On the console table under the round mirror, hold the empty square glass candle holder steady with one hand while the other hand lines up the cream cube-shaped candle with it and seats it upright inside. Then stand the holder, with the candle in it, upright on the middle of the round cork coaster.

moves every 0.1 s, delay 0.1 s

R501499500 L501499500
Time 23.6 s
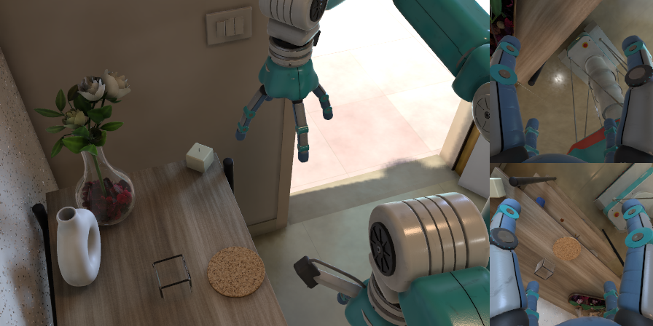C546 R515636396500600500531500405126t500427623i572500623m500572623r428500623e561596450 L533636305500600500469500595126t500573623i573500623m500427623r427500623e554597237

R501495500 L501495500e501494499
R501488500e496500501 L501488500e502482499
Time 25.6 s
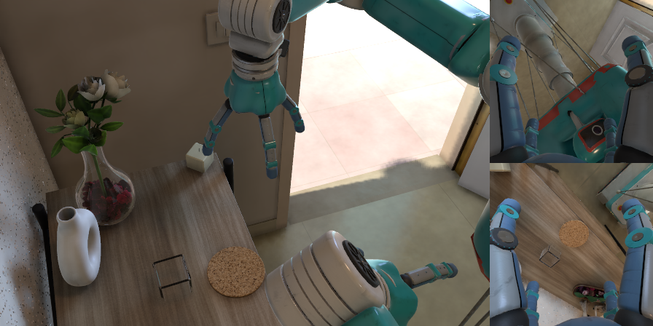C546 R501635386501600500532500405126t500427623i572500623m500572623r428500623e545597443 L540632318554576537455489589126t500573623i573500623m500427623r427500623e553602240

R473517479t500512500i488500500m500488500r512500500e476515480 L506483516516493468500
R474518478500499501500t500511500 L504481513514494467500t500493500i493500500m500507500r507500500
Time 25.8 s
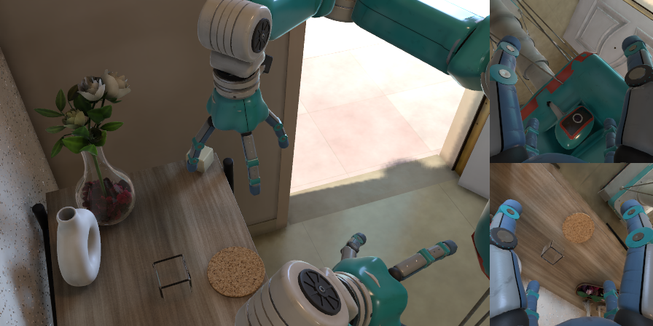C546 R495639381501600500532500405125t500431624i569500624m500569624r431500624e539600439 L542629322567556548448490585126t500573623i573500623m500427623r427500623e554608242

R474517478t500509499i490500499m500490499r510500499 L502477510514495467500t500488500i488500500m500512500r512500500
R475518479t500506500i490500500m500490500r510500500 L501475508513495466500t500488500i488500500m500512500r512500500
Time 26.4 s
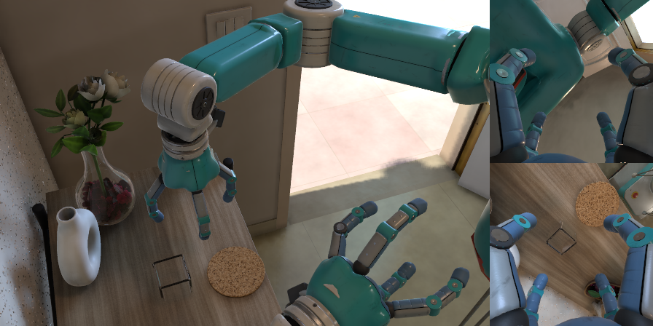C546 R479653368500600500533500406094t500446623i552500623m500552623r448500623e525611424 L542612326577482561440511579098t500557624i555500624m500445624r445500624e557626249

R481527485500499500500t500498500i499500500m500499500r501500500 L497478491514502467500t500494500i496500500m500504500r504500500
R485528488t500501500i496500500m500496500r504500500 L496482488516503468500t500497500i497500500m500503500r503500500
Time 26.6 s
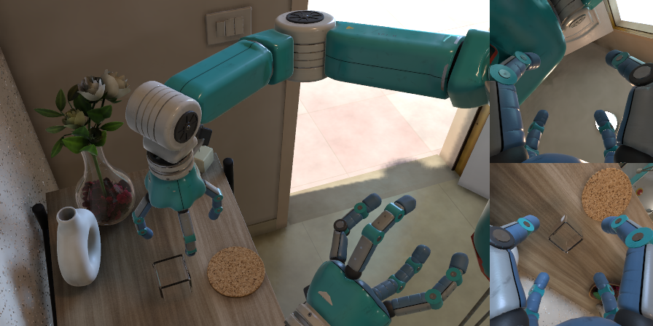C546 R474658364500600500534499406086t500448624i547500623m500547623r453500623e523614419 L541607324570457557445518581092t500554624i551500623m500449623r449500624e560632250

R488526491i504500500m500504500r496500500 L495485485518504468500t500491500i479500497m500521497r521500497
R492522494 L495490483519505469500t500498500i498500500m500502500r502500500e526537505
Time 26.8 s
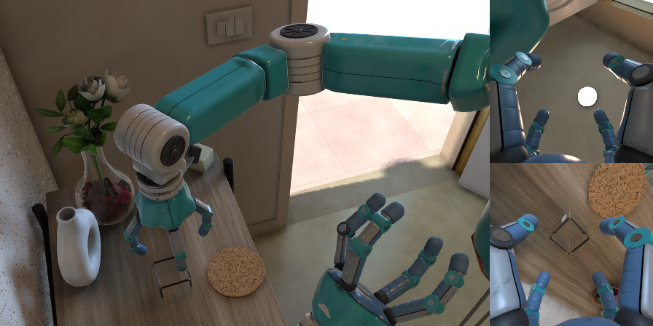C546 R470665362501600500534499406087t500447624i548500623m500548623r452500623e521618414 L539603321558435549451520585087t500552624i549500623m500451623r451500623e564640251

R496517496 L496496479520505470500t500493499i491500499m500509499r509500499e527534502
R499511498 L496502477521504471500t500501500i509500501m500491501r491500501e528531499
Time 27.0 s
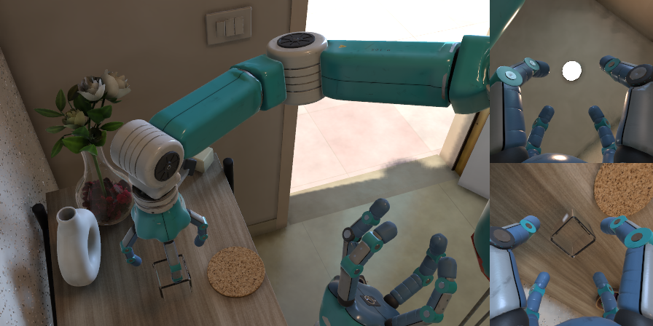C546 R469670361501600500534499406087t500449623i549500623m500549624r451500623e520620412 L537600317543417536459518589076t500548624i541500623m500459623r459500623e569648252

R500504499 L497507475521504473500e526527497
L498511477520503476500i507500500r493500500e523522496
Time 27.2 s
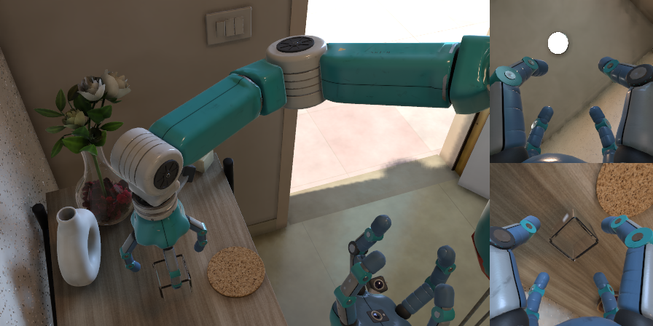C546 R468672360501600500534500406088t500449623i550500623m500550623r450500623e520621411 L536601311524405521465512593076t500547623i543500623m500457623r457500623e575655252

L498512482516502481500t500501500e518517497
R501498501 L499510488511501488500e512511499
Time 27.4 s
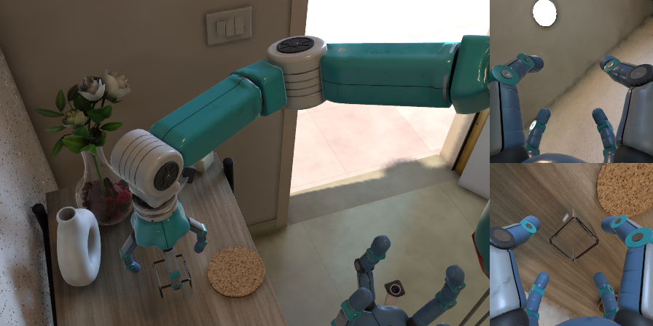C546 R468672360500600500534500406088t500449623i550500623m500550623r450500623e520621411 L535604306508401507469505595083t500548624i548500623m500452624r452500623e580660251

L500504494506500495500e505505500
Le501501500
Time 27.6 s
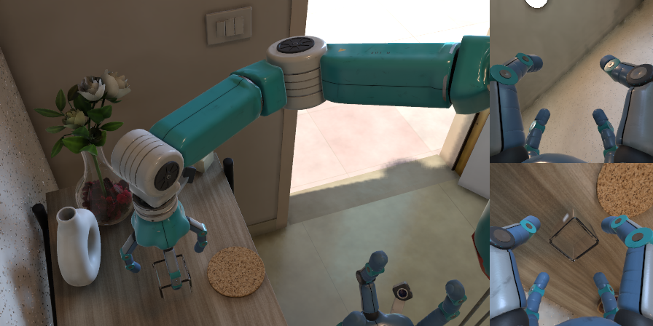C546 R468672360500600500534500406088t500449623i550500623m500550623r450500623e520621411 L534606303500400501469501595083t500548623i548500623m500452624r452500623e583663250

L501498500500500500500
hold
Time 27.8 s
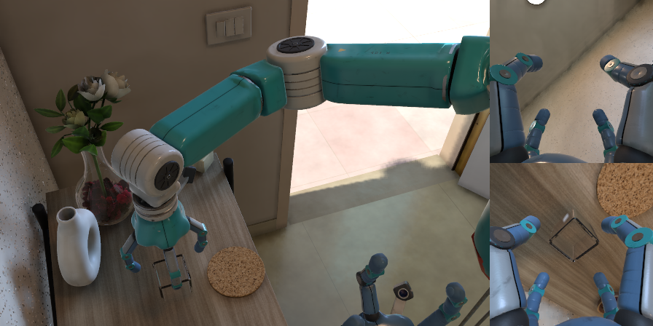C546 R468672360500600500534500406088t500449623i550500623m500550623r450500623e520621411 L534606303500400500469500595083t500548623i548500623m500452624r452500623e583663251

hold
hold
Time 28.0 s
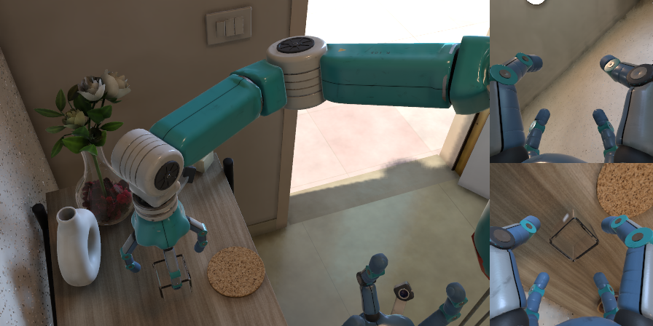C546 R468672360500600500534500406088t500449623i550500623m500550623r450500623e520621411 L534606303500400500469500595083t500548623i548500623m500452623r452500623e584663250

hold
R501496500 L502497501
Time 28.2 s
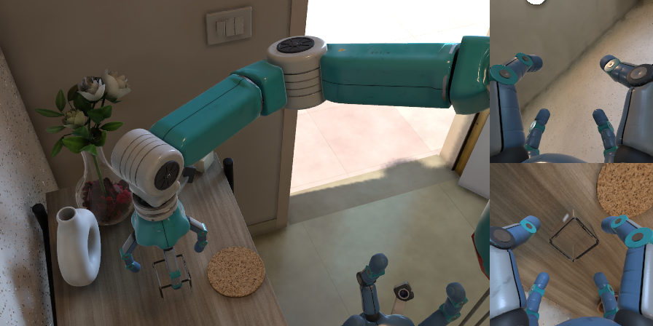C546 R468672360500600500534500406088t500449623i550500623m500550623r450500623e520621411 L534606303500400500469500595083t500548623i548500623m500452624r452500623e584663250

L502496501
hold
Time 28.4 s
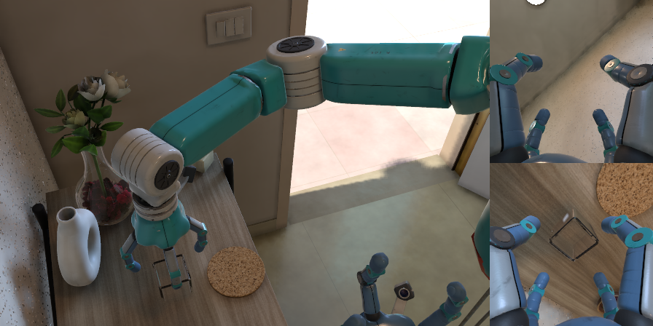C546 R468672360500600500534500406088t500449623i550500623m500550623r450500623e520621411 L534606303500400500469500595083t500548623i548500623m500452624r452500623e584663250

hold
R501504499500501500500
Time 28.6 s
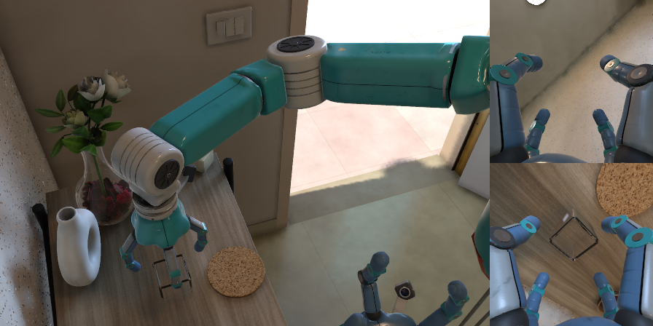C546 R468672360500600500534500406088t500449623i550500623m500550623r450500623e520621411 L534606303500400500469500595083t500548623i548500623m500452624r452500623e584663250

R502511499t500505500i496500500m500496500r504500500
R503518499500502500500t500506500
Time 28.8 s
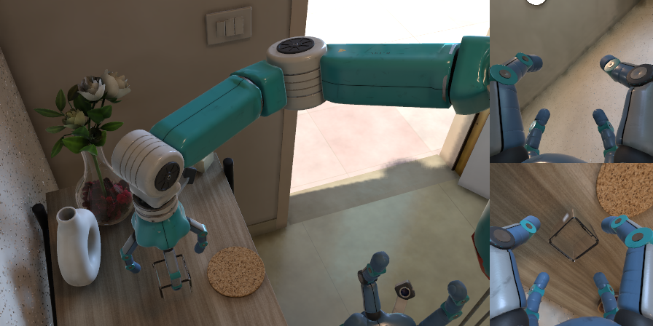C546 R469673360500600500533500406088t500449623i550500623m500550623r450500623e520622411 L534606303500400500469500595083t500548623i548500623m500452623r452500623e584663250

R502520499t500509500i492500500m500492500r508500500
R502518499t500510500i488500500m500488500r512500500
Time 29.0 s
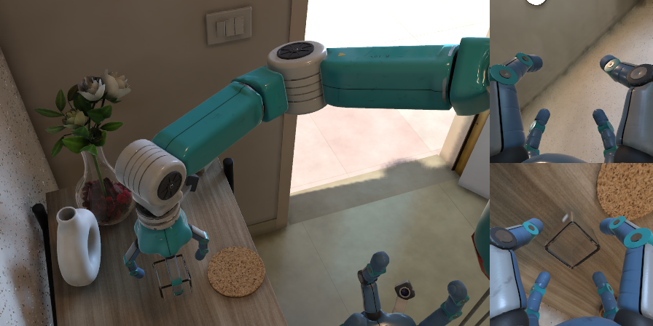C546 R469678360501600500532499405081t500453623i547500623m500547623r453500623e521623411 L534606303500400500469500595083t500548623i548500623m500452623r452500623e584663250

R501514500t500511500i488500500m500488500r512500500
R501507500t500512500i488500500m500488500r512500500
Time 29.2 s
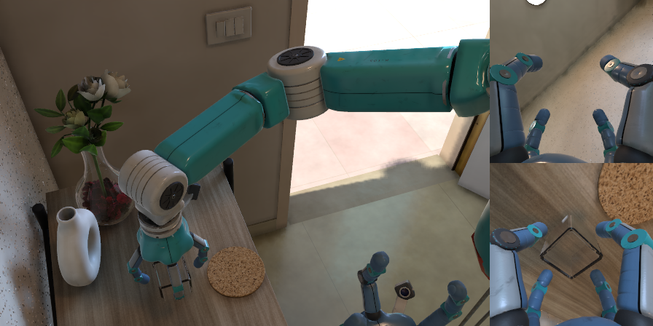C546 R469682359501600500532500405068t500459624i541500624m500541624r459500624e521626410 L534606303500400500469500595083t500548623i548500623m500452624r452500623e584663250

Rt500513500i487500500m500487500r513500500
Rt500503499i497500499m500497499r503500499
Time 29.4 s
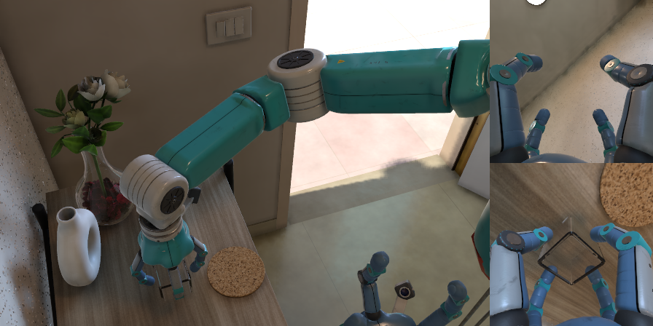C546 R469683359500600500532499405055t500466624i534500624m500534624r466500624e521627410 L534606303500400500469500595083t500548623i548500623m500452624r452500623e584663250

Rt500506498i491500497m500491497r510500497
Rt500511496i484500494m500484494r517500494
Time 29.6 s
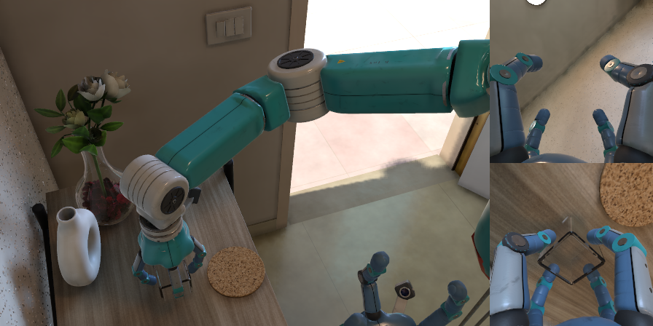C546 R469683359500600500532500405051t500468624i532500624m500532624r468500624e521627410 L534606303500400500469500595083t500548623i548500623m500452624r452500623e584663250

Rt500515494i479500492m500479492r521500492
R501495500t500514495m500480493
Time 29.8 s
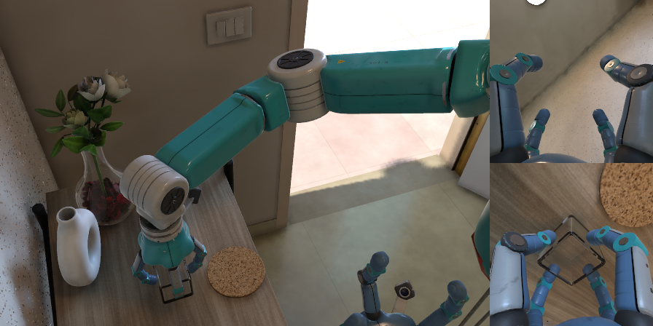C546 R469684359500600500532500405048t500469623i531500623m500531623r469500623e522627410 L534606303500400500469500595083t500548623i548500623m500452624r452500623e584663250

R501485500i481500493
R501473500
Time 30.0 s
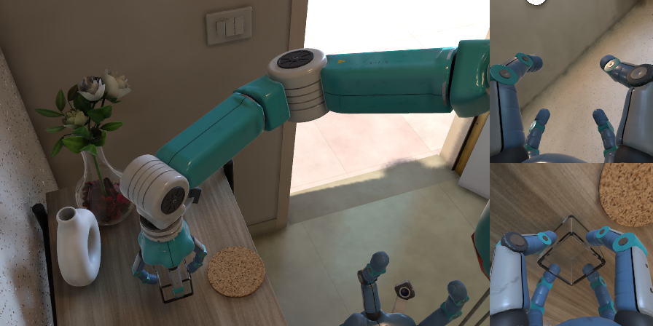C546 R469683359501600500532500405048t500470623i530500623m500531623r469500623e522627410 L534606303500400500469500595083t500548623i548500623m500452624r452500623e584663250

R503458498
R506447496
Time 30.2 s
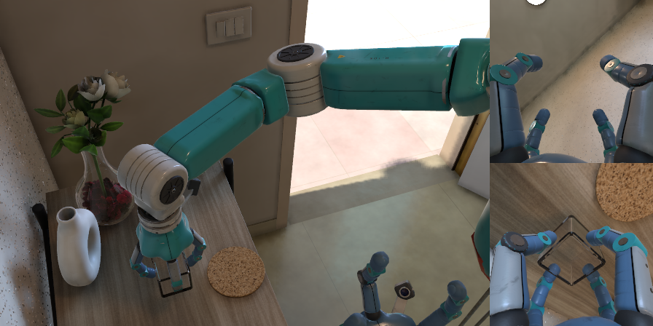C546 R469676359500600500532500405048t500470623i530500623m500531623r469500623e521624410 L534606303500400500469500595083t500548623i548500623m500452623r452500623e584663250

R511441492
R516440487e494473500
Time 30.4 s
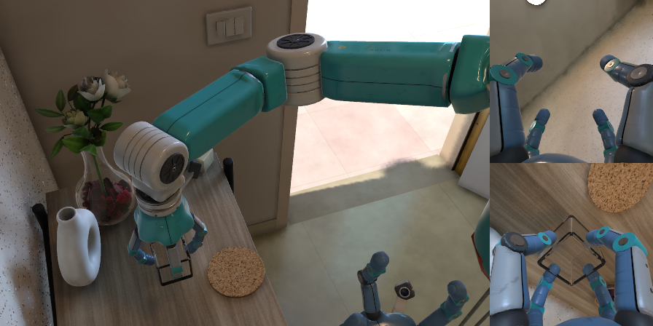C546 R471664358500600500532500405048t500470623i530500623m500531623r469500623e520620411 L534606303500400500469500595083t500548623i548500623m500452623r452500623e584663250

R521442482e494463499
R525446479e494457497
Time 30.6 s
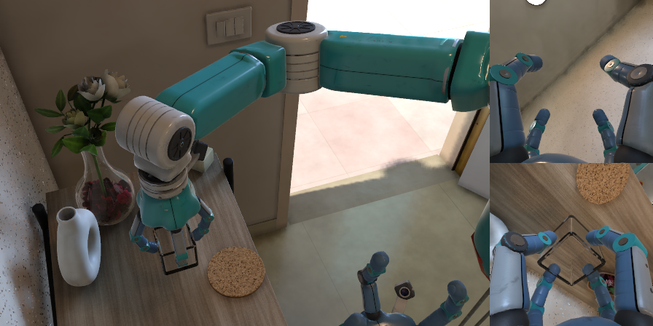C546 R475652355500600500532500405048t500470623i530500623m500531623r469500623e519614411 L534606303500400500469500595083t500548623i548500623m500452624r452500623e584663250

R528449478e496457497
R530451477e497459493 Le499503500
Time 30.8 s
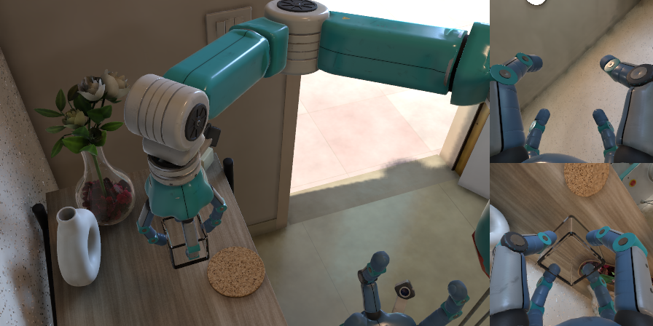C546 R480641350500600500532500405048t500470623i530500623m500531623r469500623e518605411 L534606303500400500469500595083t500548623i548500623m500452623r452500623e584662250

R530450475e498457489
R531450475e500455487
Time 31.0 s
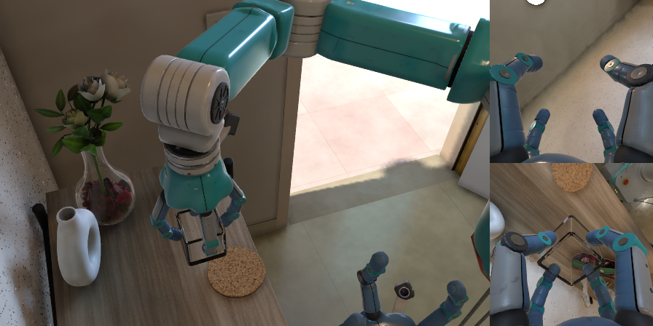C546 R486631345500600500532500405048t500470623i530500623m500531623r469500623e517596409 L534606303500400500469500595083t500548623i548500623m500452624r452500623e584663250

R532452475500500500500e501459484
R531453476e503461482
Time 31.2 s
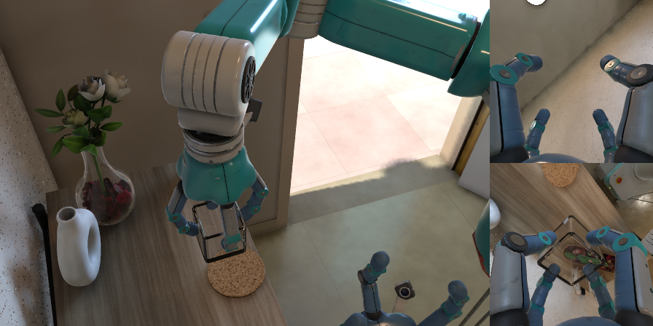C546 R493621339500600500532500405048t500470623i530500623m500531623r469500623e517586407 L534606303500400500469500595083t500548623i548500623m500452624r452500623e584662250

R531452475e505460480
R532451475e508460479
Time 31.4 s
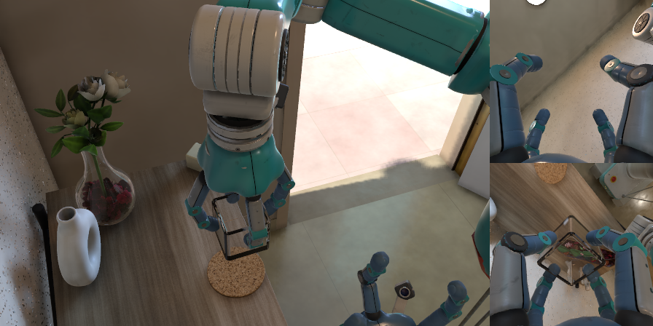C546 R499611334500600500532500405048t500470623i530500623m500531623r469500623e517578403 L534606303500400500469500595083t500548623i548500623m500452623r452500623e584663250

R533453474e509463477
R533455473e511464475
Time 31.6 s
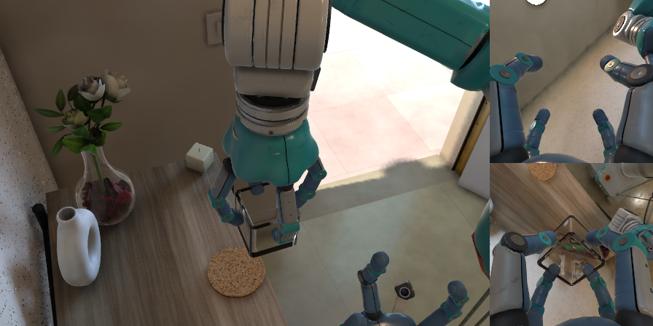C546 R506601328500600500532500405048t500470623i530500623m500531623r469500623e519569398 L534606303500400500469500595083t500548623i548500623m500452623r452500623e584663250

R536460469e511468471
R540468466e509475467
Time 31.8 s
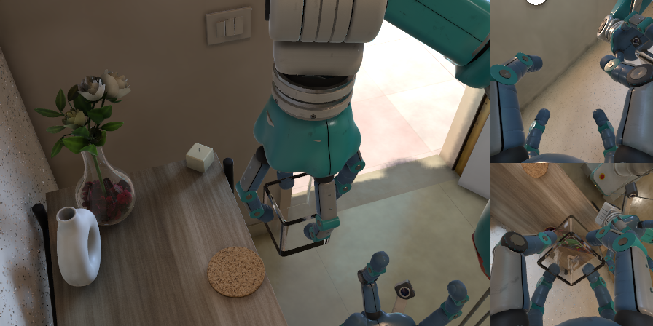C546 R513592322500600500532500405048t500470623i530500623m500531623r469500623e521562393 L534606303500400500469500595083t500548623i548500623m500452624r452500623e584663250

R543481463e508482465
R543494464e507487466
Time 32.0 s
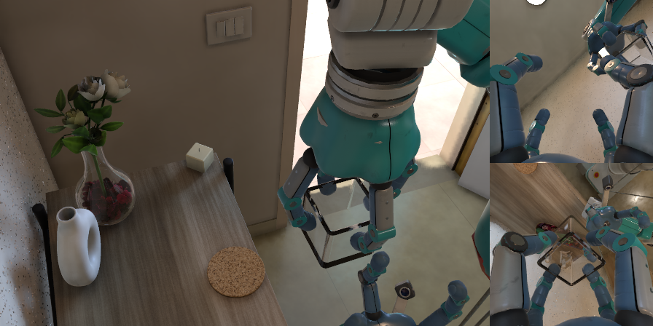C546 R522586314500600500532500405048t500470623i530500623m500531623r469500623e523556386 L534606303500400500469500595083t500548623i548500623m500452623r452500623e584663250

R534511472
R522522483 Lt500496500i496500500m500504500r504500500
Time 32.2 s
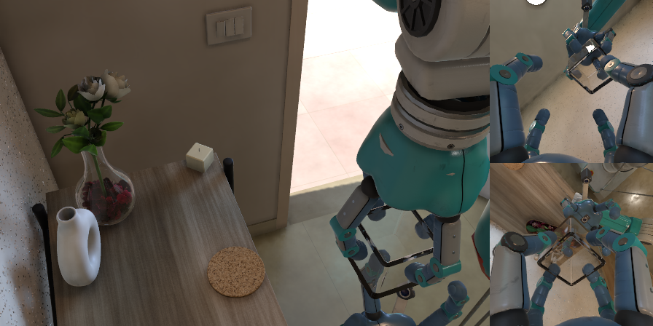C546 R531587307500600500532500405048t500470623i530500623m500531623r469500623e525553378 L534606303500400500469500595083t500548623i548500623m500452623r452500623e584663250

R510524493 Lt500495500i495500500r505500500
R504519498 Lt500492500i491500500m500508500r509500500
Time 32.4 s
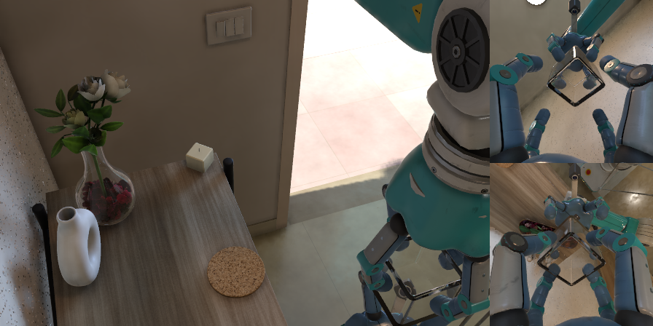C546 R534593304500600500532500405048t500470623i530500623m500531623r469500623e524554374 L534606303500400500469500595080t500547623i547500623m500453624r453500623e584663250

R502510500 Lt500488500i488500500m500512500r512500500
Lt500488500i488500500m500512500r512500500
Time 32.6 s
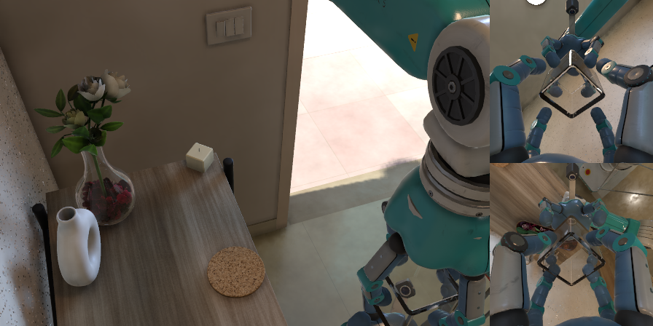C546 R534597303500600500532500405048t500470623i530500623m500531623r469500623e523555374 L534606303500400500469500595072t500542624i543500623m500457624r457500623e584663250

Lt500488500i488500500m500512500r512500500
Lt500489500i488500500m500513500r512500500
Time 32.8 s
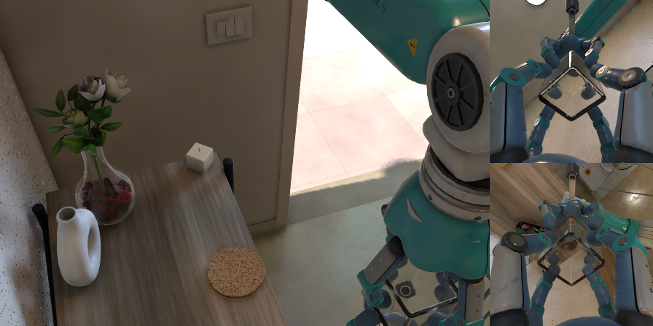C546 R535597303500600500532500405048t500470623i530500623m500531623r469500623e523556374 L534606303500400500469500595057t500534624i535500623m500464624r465500623e584663250

Lt500499499i495500500m500506499r505500500
Lt500497499i498500500m500502499r501500500
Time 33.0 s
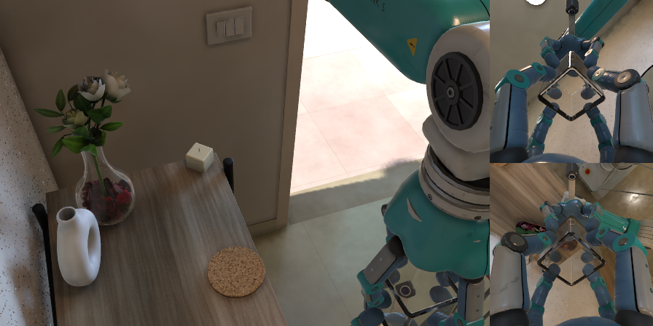C546 R534597303500600500532500405048t500470623i530500623m500531623r469500623e523556374 L534606303500400500469500595049t500532624i532500624m500469624r469500624e584663250

Lt500491497i491500497m500509497r509500497
Lt500485495i483500494m500517494r517500494
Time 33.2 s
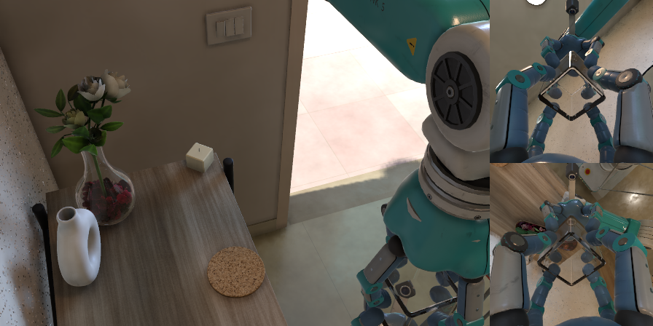C546 R534597303500600500532500405048t500470623i530500623m500531623r469500623e523556374 L534606303500400500469500595050t500532624i532500624m500469624r468500624e584663250

Lt500482493i478500491m500522491r522500491
Lt500483494m500521492r521500492
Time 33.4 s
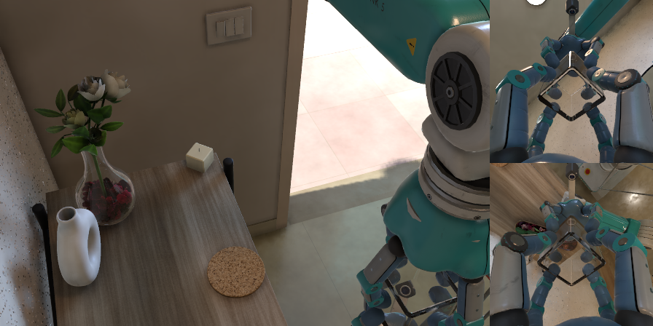C546 R534597303500600500532500405048t500470623i530500623m500531623r469500623e523556374 L534606303500400500469500595048t500531623i531500623m500470623r469500623e584663250

Rt500510497i486500496m500485495r515500495
Rt500503499i495500499m500495499r505500499
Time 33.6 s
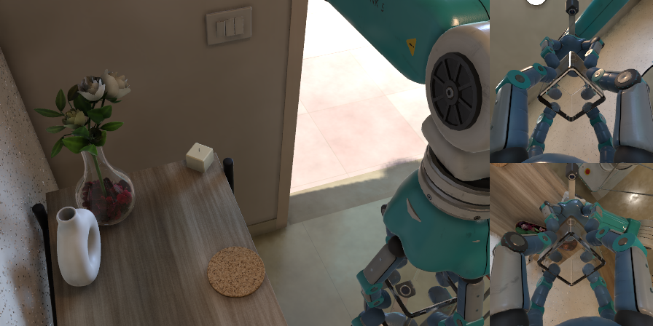C546 R534597303500600500532500405048t500470623i530500623m500531623r469500623e522556374 L534606303500400500469500595047t500531623i531500623m500470623r470500623e584663250

R500497500t500499500i501500500m500501500r499500500
R500496500t500498500i502500500m500502500r498500500
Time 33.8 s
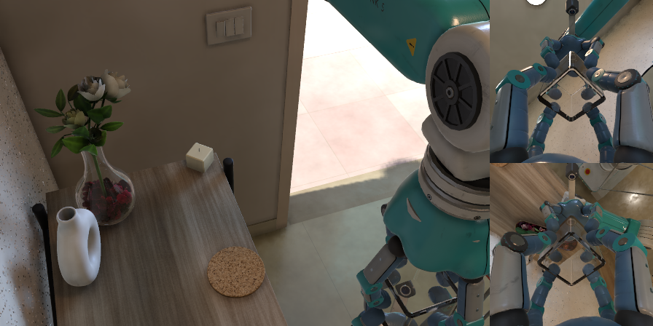C546 R534597303500600500532500405049t500469623i531500623m500532623r469500623e522556374 L534606303500400500469500595047t500531623i531500623m500470623r470500623e584663250

R501494501t500497500i503500500m500503500r497500500
R501486501t500496500i504500500m500504500r496500500
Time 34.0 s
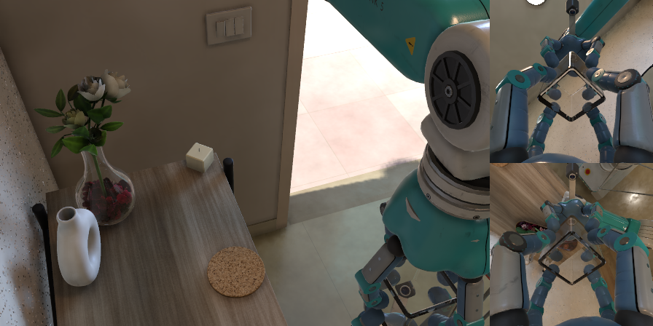C546 R534596303500600500532500405052t500468623i533500623m500533623r467500623e523556374 L534606303500400500469500595047t500531623i531500623m500470623r470500623e584663250

R499478504t500488500i512500500m500512500r489500500
R492477519
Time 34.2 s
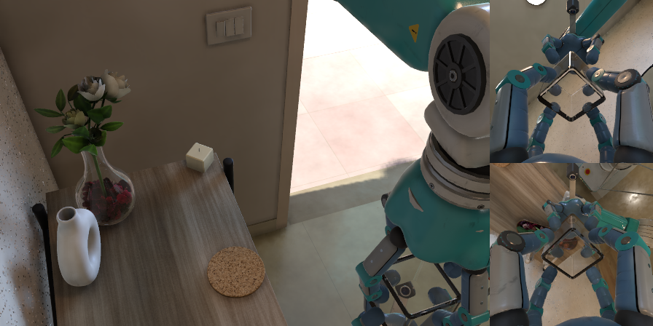C546 R534593304500600500532500405057t500466623i534500623m500536623r465500623e523555374 L534606303500400500469500595047t500531623i531500623m500470623r470500623e584663250

R484480537m500508500e502497535
R478490550500499500500m500503500r496500500e501503547
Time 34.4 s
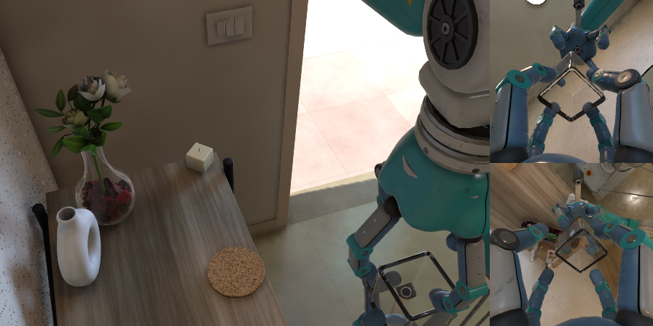C546 R532589309500600500532500405072t500458623i542500623m500543623r458500623e524554377 L534606303500400500469500595047t500531623i531500623m500470623r470500623e584663250

R476500554500497500500e501511551
R477509553500494500500e501517551
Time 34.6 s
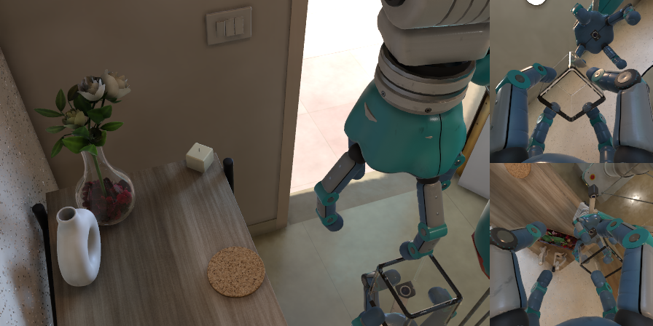C546 R527587320500600499533499406075t500456623i544500623m500545623r456500623e524554387 L534606303500400500469500595047t500531623i531500623m500470623r470500623e584663250

R477516553501493500500r499500500e504520550
R478522551501492500500e507522548
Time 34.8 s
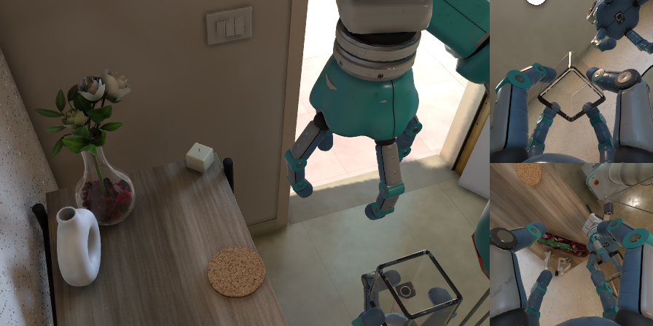C546 R522590332500600499538499407075t500456623i544500623m500545623r456500623e524558398 L534606303500400500469500595047t500531623i531500623m500470623r470500623e584663250

R479527549500491500500e511523546
R480529547500490501500
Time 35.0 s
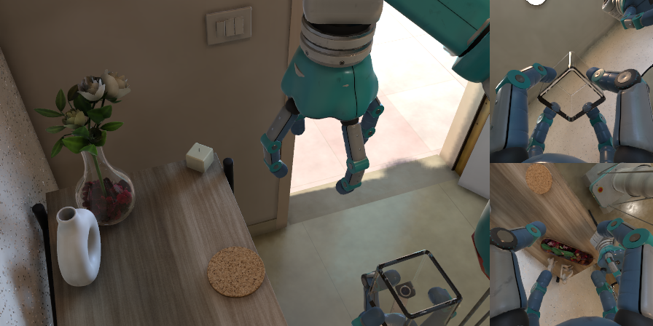C546 R517596343500600500543500410076t500456623i544500623m500545623r456500623e526563409 L534606303500400500469500595047t500531623i531500623m500470623r470500623e584663250

R480531547500490501500
R479531547500489500500
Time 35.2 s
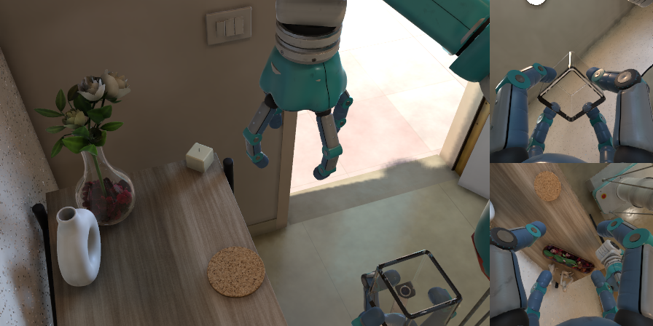C546 R512603353500600499550500413076t500456623i544500623m500545623r456500623e529568419 L534606303500400500469500595047t500531623i531500623m500470623r470500623e584663250

R479530546501489500500
R479531546501489500500
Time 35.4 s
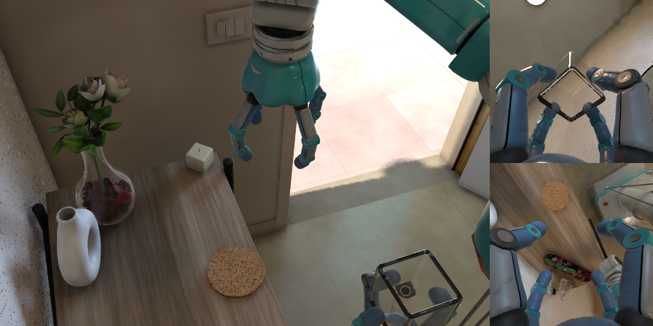C546 R508610363500600499557499418076t500456623i544500623m500545623r456500623e534572427 L534606303500400500469500595047t500531623i531500623m500470623r470500623e584663250

R479532546500488500500
R479532547500488501500
